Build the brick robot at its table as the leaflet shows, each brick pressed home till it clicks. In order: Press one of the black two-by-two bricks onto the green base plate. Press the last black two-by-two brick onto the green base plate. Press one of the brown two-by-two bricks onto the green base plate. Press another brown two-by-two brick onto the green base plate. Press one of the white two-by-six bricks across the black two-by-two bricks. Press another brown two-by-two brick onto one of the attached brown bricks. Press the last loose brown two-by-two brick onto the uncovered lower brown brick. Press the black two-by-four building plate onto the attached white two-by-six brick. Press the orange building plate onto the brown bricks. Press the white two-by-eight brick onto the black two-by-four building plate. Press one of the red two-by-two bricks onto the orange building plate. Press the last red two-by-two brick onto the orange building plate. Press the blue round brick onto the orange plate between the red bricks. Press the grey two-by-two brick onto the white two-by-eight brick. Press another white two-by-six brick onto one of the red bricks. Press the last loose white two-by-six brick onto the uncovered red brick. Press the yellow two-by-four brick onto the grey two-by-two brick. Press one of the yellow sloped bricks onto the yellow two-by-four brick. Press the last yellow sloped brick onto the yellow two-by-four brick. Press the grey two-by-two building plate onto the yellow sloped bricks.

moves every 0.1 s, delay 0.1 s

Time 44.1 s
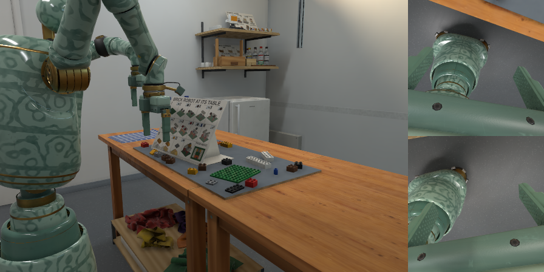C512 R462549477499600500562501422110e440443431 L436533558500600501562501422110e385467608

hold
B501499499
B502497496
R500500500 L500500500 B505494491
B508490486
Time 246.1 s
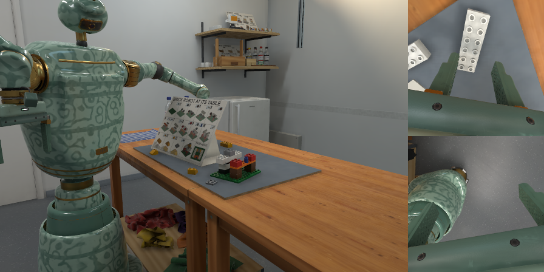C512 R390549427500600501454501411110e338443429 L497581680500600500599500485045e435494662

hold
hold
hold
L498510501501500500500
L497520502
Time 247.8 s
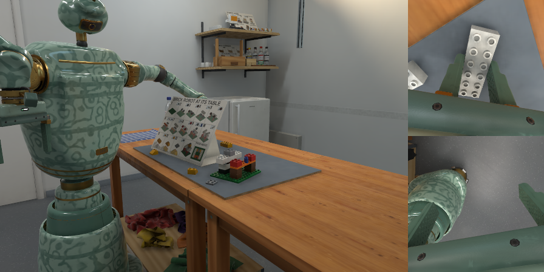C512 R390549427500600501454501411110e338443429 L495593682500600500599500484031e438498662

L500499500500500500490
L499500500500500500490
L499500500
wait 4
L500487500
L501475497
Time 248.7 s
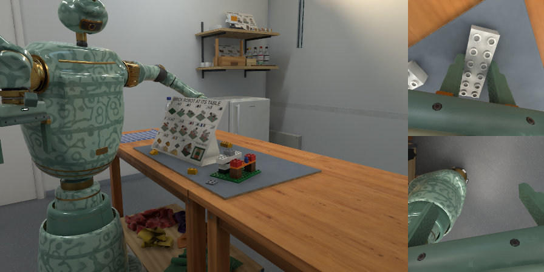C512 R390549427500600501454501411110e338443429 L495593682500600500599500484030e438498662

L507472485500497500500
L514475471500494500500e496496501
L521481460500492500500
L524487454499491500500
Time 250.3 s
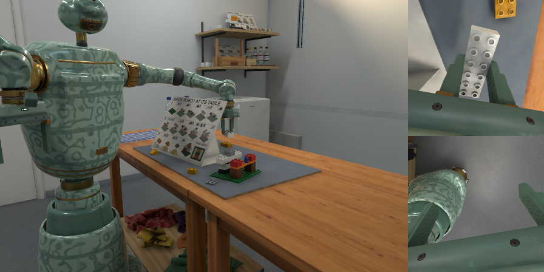C512 R390549427500600501454501411110e338443429 L530574613500600500596500528030e467504646

L525494451500491499500
L523494450500491499500
L520494449500492499500
L516494447500491500500
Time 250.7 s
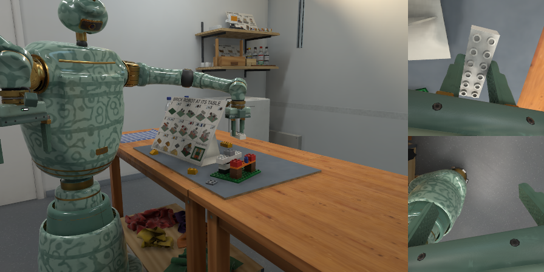C512 R390549427500600501454501411110e338443429 L540571591500600500592500540030e481505631

L509494446500491500500
L503494446500492500500
L496493446500492499500
L490493446500491499500
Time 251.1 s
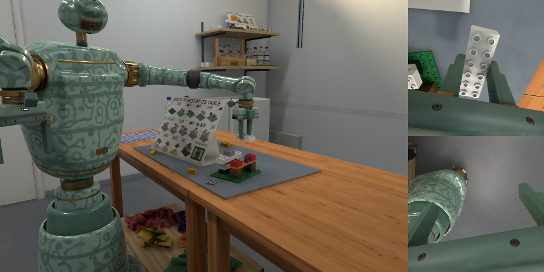C512 R390549427500600501454501411110e338443429 L545569568499600500586500552030e489506614

L483494448500491500500
L478494449499491500500
L475494450499492500500
L474495452500492500500
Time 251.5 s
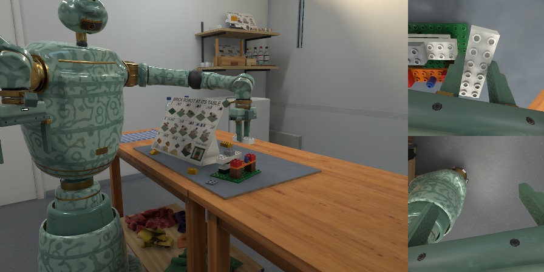C512 R390549427500600501454501411110e339443429 L538567546500600500578499563030e493506602

L473497452500491501500
L474499454500491501500
L477502460499493500500
L482506468499495500500
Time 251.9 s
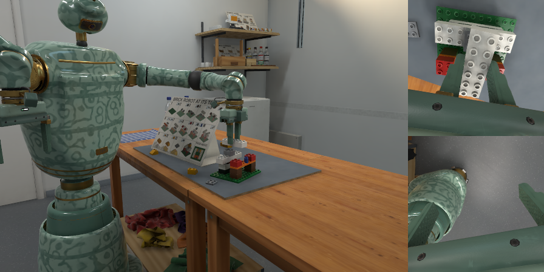C512 R390549427500600501454501411110e338443429 L527565525500600501569500573030e494507589

L489511480500496500500
L495514491
L498511498
L499504500499500500500
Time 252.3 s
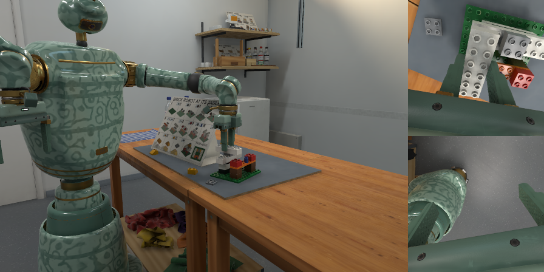C512 R390550427500600501454501411110e338443429 L522570516500600501564499577030e493510582

L500499500
hold
hold
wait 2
L500499501
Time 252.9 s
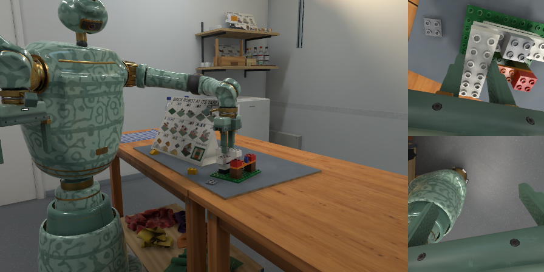C512 R390549427500600501454501411110e338443429 L522571516500600500564500577030e493511582

hold
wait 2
L500505500501499500500
L501509500
L501509500
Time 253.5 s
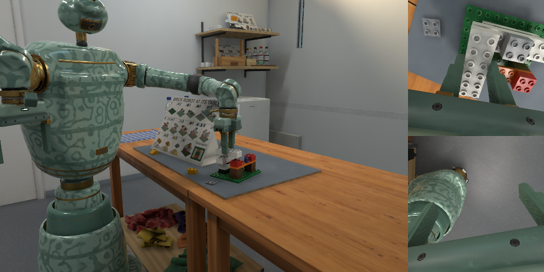C512 R390549427500600501454501411110e338443429 L522572516500600501564500577030e493511582

L500506501500500499500
L499504501
L500502500
L500502500
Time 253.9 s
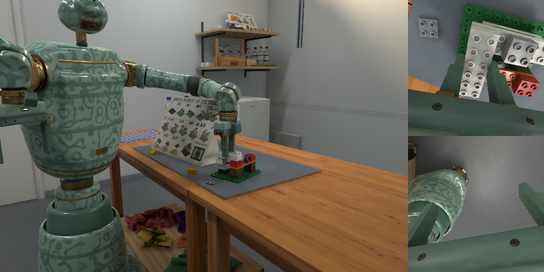C512 R390549427500600501454501411110e338443429 L522575516501600501564499577030e493513582

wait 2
L500505500
L500509500
L500513500
L500515500
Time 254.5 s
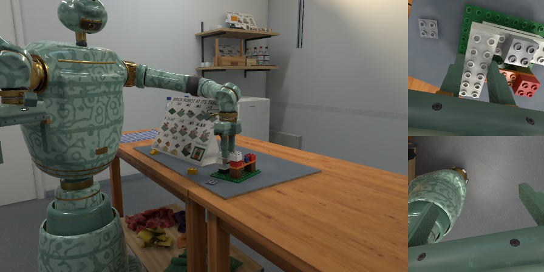C512 R390549427500600501454501411110e339443429 L522575516501600501564499577030e493513581

L500514501
hold
hold
L500507501
L500501500500500501515
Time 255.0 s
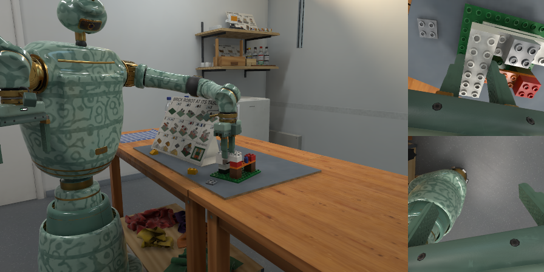C512 R389549428500600501454501411110e339443429 L522576516501600501564499577030e493513581

L500499500
hold
hold
L499497501
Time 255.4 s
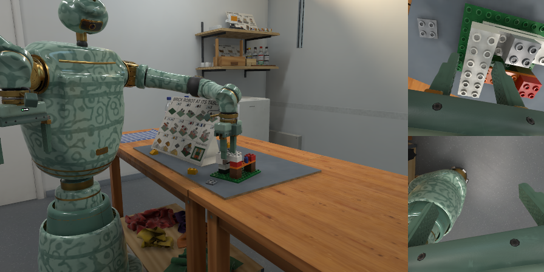C512 R390549427500600501454501411110e338443429 L522576516500600501564499577045e493513581

L500490500
L500481500500499500500
L499475500500498500500
L499476501500496500500
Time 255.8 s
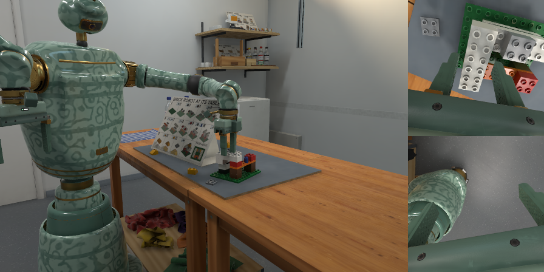C512 R390549427500600501454501411110e338443429 L522571516500600501564499577045e493511582

L500484501
hold
hold
hold
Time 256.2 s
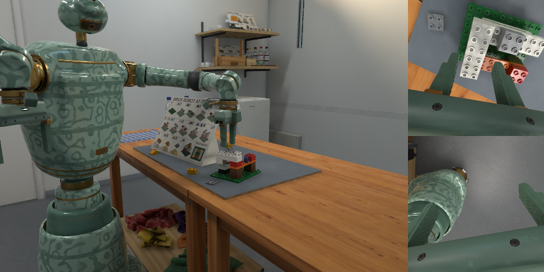C512 R390549427500600501454501411110e338443429 L522565516501600500561499579045e494507582

L499500500 B499501500
B492504500
B481509501
B475513502
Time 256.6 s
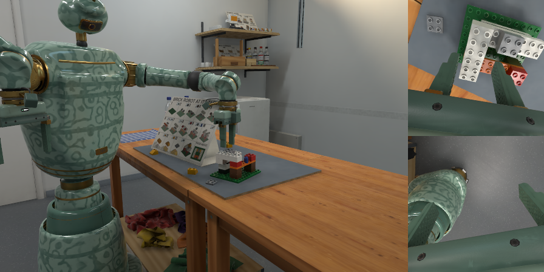C512 R389550429500600501454501411110e338443430 L521565517500600501561499579045e493507583

B478512502
B488506501
hold
hold
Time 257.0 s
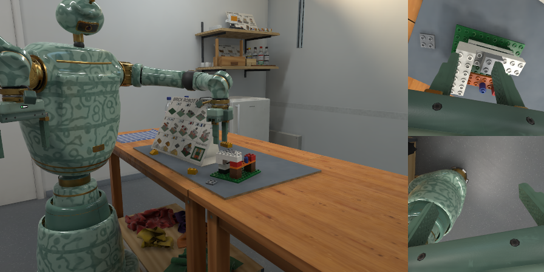C512 R384549437500600500454500411110e333443438 L516565526501600500560499580045e487507592

hold
hold
hold
hold
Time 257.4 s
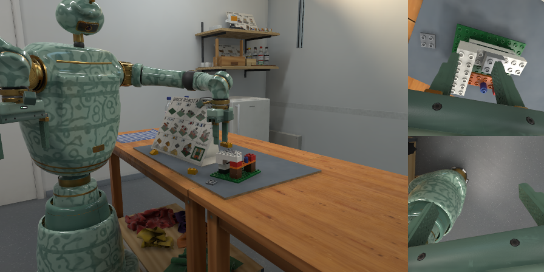C512 R384549437500600501454501411110e333443438 L516565526500600500560499580045e487507592

hold
hold
L507499510500498500500
L515500520500495500500
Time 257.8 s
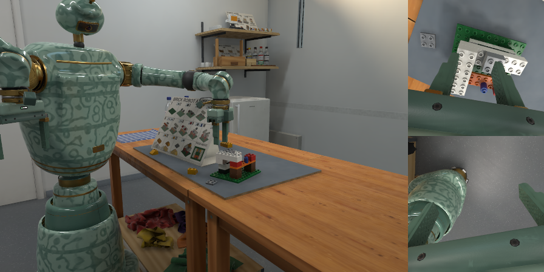C512 R384549436500600501454501411110e333443438 L516565526500600501560499580045e487507592

L522500529500493500500
L527500535500492500500
L530500539500491500500
L532500541500491500500
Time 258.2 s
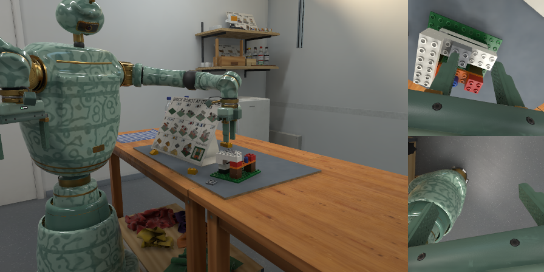C512 R384549436500600501454501411110e333443438 L527565539500600501551499586045e488507598

L531500543500490500500
L529500546500490499500
L523500549500490499500
L515500551500490500500
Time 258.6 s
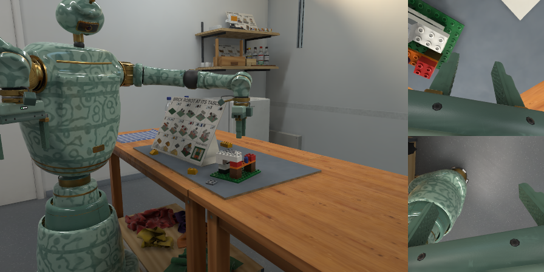C512 R384549436500600501454501411110e333443438 L540565557500600500538500592045e487506606

L504500552500490500500
L494501552500490499500
L484501550500490499500
L476500548500490500500
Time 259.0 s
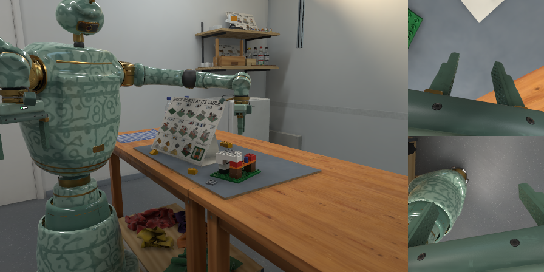C512 R384549436500600501454501411110e333443438 L540566580501600500524500597045e484506621

L469500545501490501500
L466500542500490501500
L465500541500490501500
L464501541500490501500
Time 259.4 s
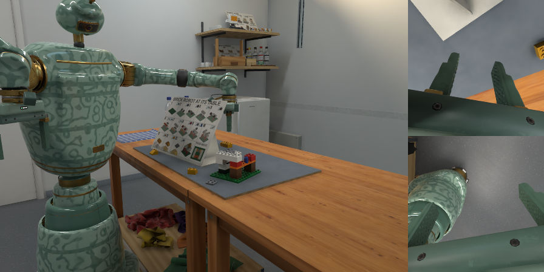C512 R384549436500600501454501411110e333443438 L528566599501600500509500600045e473505641

L463501540500490501500
L464500540500490501500
L464500541500490501500
L464501541500490501500
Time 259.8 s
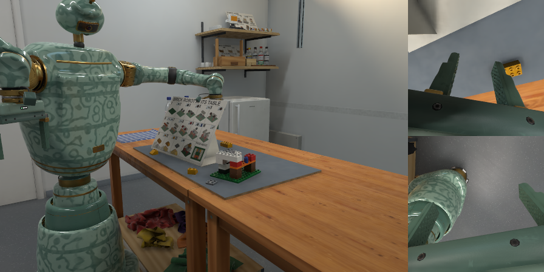C512 R384549436500600501454501411110e333443438 L513566616501600500494500600045e457502658

L464501541500490501500
L464501541500490501500
L464500541500490501500
L465500540500490500500e455488513
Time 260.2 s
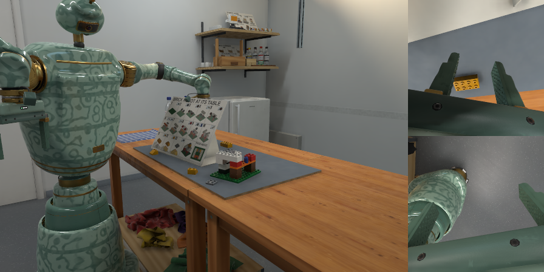C512 R384549436500600501454501411110e333443438 L498567634500600500479500598045e439495668

L465500540500490500500e454491510
L465501541500490501500e455491507
L465502541500490501500
L465504541500490500500
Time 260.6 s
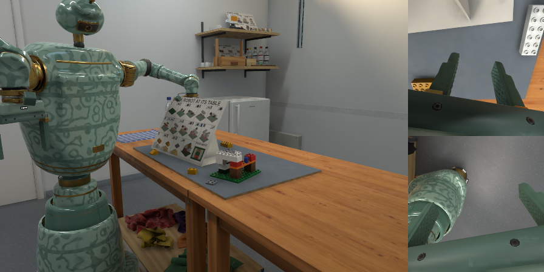C512 R384549436500600501454501411110e333443438 L483567652500600500465500594045e419490673

L466510539500491500500
L469516536500491500500e471500498
L477521528500492500500e481506499
L484524519500493500500e491509500
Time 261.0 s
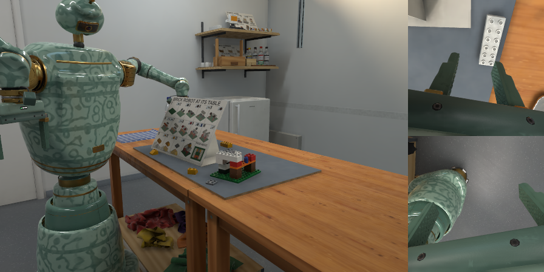C512 R384550436500600501454501411110e333443438 L469572668501600500452501588045e404488673

L491523511501494501500e498509501
L495519506501496500500
L498511502500498500500
hold
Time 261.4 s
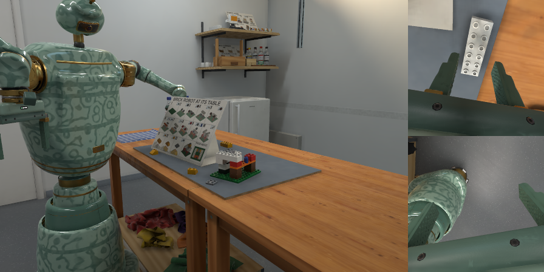C512 R384549436500600501454501411110e333443438 L466581672500600500446500584045e402492673

hold
hold
L499510497
L499520496
L500523497
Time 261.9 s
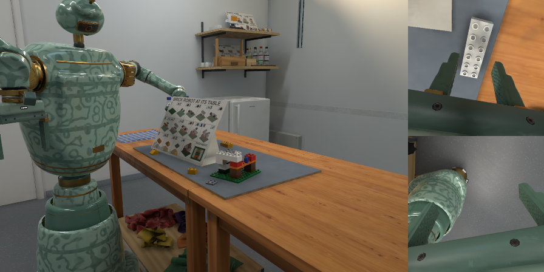C512 R384549436500600501454501411110e333443438 L465583672500600500446500584045e402492673

L500520499
L499514500
L500508500
L500503500
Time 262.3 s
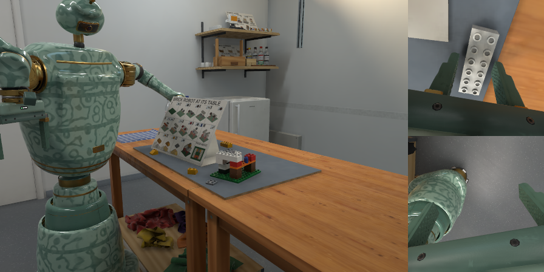C512 R384549436500600501454501411110e333443438 L465592671500600500446500584045e406496674

hold
hold
L500500500501500500485
hold
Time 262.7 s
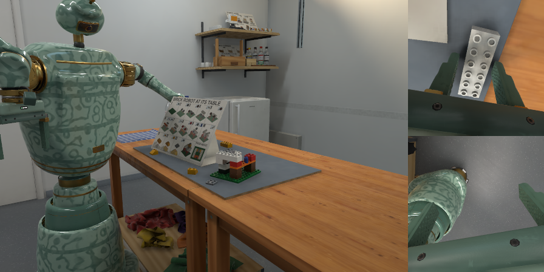C512 R384549436500600501454501411110e333443438 L465593671500600500446500584045e406496674

hold
hold
L499499500499501500490
L499499500500501500490
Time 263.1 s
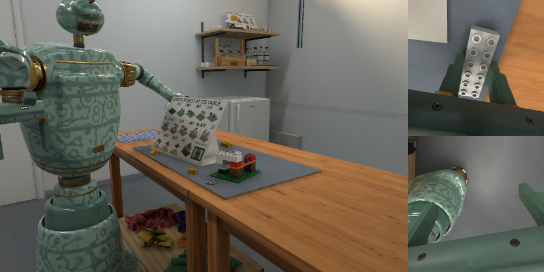C512 R384549436500600501454501411110e333443438 L465593671500600501446499584031e406496674

L500500500500500500490
hold
hold
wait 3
L500488500e493497500
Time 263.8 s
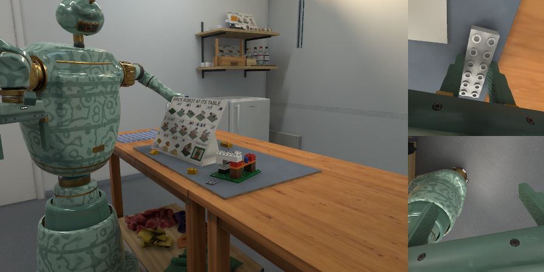C512 R384549436500600501454501411110e333443438 L465593671500600500446500584030e406496674

L500475500e489492499
L501463498500503500500e489485498
L505457494500508500500e492482497
L512456486500510500500e500483498
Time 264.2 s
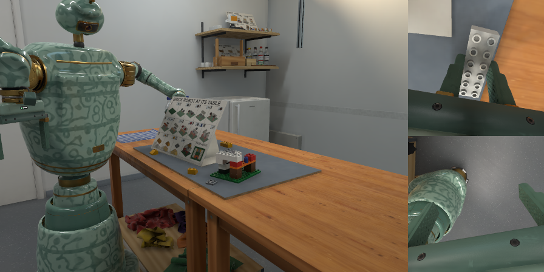C512 R384549436500600501454501411110e333443438 L466584671500600500448500585030e403492673

L519460477500511501500e509487500
L527469469500511501500
L532479463500511500500
L535488460499511500500
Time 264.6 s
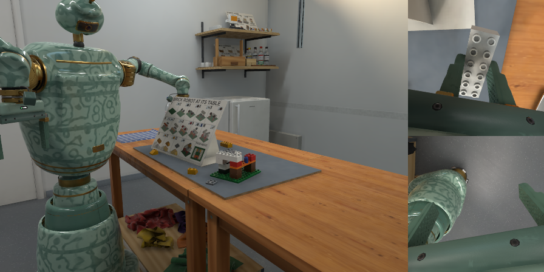C512 R384549436500600501454501411110e333443437 L473567662500600501461499592030e406487673

L535494459499511500500
L535498459500511500500e545513496
L535499459500511500500e546517493
L536499459500511499500
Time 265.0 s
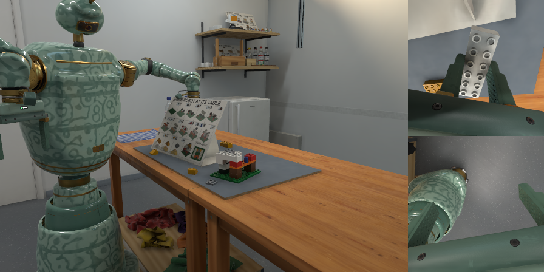C512 R384549436500600501454501411110e333443437 L488564644500600501477499597030e424490672

L536499459500511499500
L535500459500511499500
L535500459500511499500
L536499459500511499500
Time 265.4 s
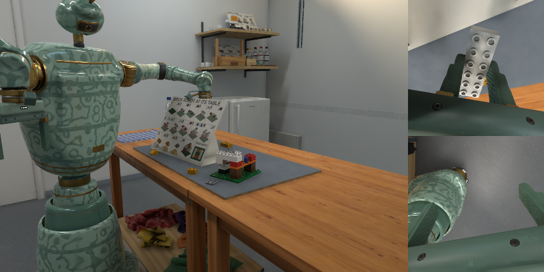C512 R384549436500600501454501411110e333443437 L503564626500600501493499600030e444496666

L536499459500511500500
L535499459500510500500
L535499459500510499500
L536499459500511499500
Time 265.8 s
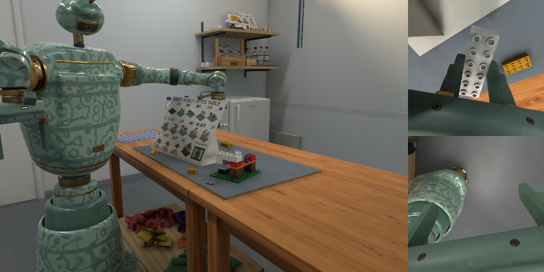C512 R384549436500600501454501411110e333443437 L518564609499600501509500600030e462504653

L536499459500511499500
L535499459500511499500
L534499458500511498500
L531499456500511498500
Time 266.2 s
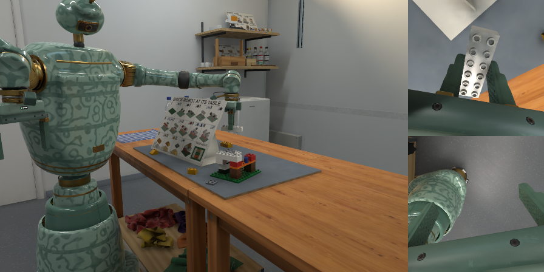C512 R384549436500600501454501411110e333443437 L533563591499600500525500597030e477508635

L527499454500511499500
L521499452500511499500
L514499449500511499500
L504499448499511498500
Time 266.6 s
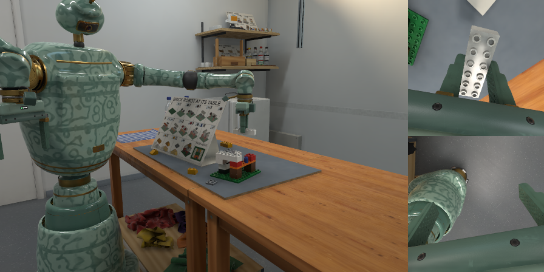C512 R384549436500600501454501411110e333443438 L545563571499600500540500591030e486507612

L495499448500510499500
L487500450500510499500
L484502452500510499500
L484507460499509500500
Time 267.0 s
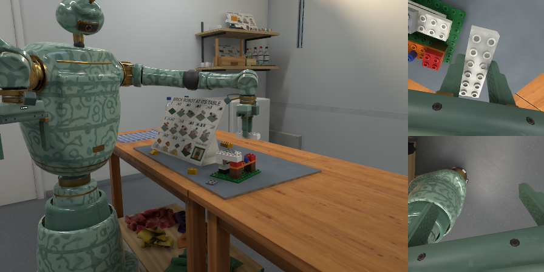C512 R384549436500600501454501411110e333443438 L543563548500600500554499584030e488507594

L487510469499508500500
L492514481
L497516492500502500500
L499511499500501500500
